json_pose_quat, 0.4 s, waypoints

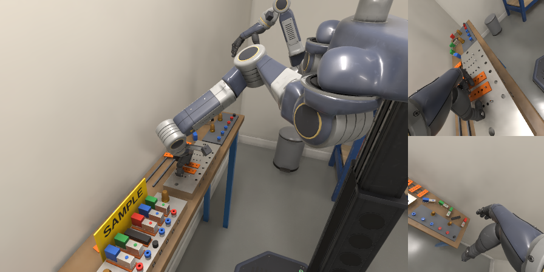R 375 -434 324, 0 0 -100, 100 0 0, 96, tips 15 -12 123, 21 106 124, 4 106 125, -13 107 122, -28 104 102. L 460 47 20, 11 3 -99, -8 100 2, 24, tips 16 -19 107, 17 -74 107, 6 -43 74, -10 -41 64, -21 -39 58. Base. Camera 156 661 581, 30 -80 -52, -93 -36 2
{"right": {"position": [0.375, -0.434, 0.324], "rotation": [0.001, -0.707, -0.707, 0.000], "gripper": 0.096, "thumb": [0.015, -0.012, 0.123], "index": [0.021, 0.106, 0.124], "middle": [0.004, 0.106, 0.125], "ring": [-0.013, 0.107, 0.122], "little": [-0.028, 0.104, 0.102]}, "left": {"position": [0.460, 0.047, 0.020], "rotation": [0.054, -0.038, 0.998, 0.014], "gripper": 0.024, "thumb": [0.016, -0.019, 0.107], "index": [0.017, -0.074, 0.107], "middle": [0.006, -0.043, 0.074], "ring": [-0.010, -0.041, 0.064], "little": [-0.021, -0.039, 0.058]}, "base": [0.000, 0.000, 0.000]}

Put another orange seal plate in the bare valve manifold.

{"left": {"position": [0.460, 0.047, 0.047], "gripper": 0.028, "thumb": [0.016, -0.016, 0.107], "index": [0.016, -0.077, 0.107], "middle": [0.007, -0.043, 0.074], "ring": [-0.010, -0.040, 0.066], "little": [-0.021, -0.039, 0.059]}}
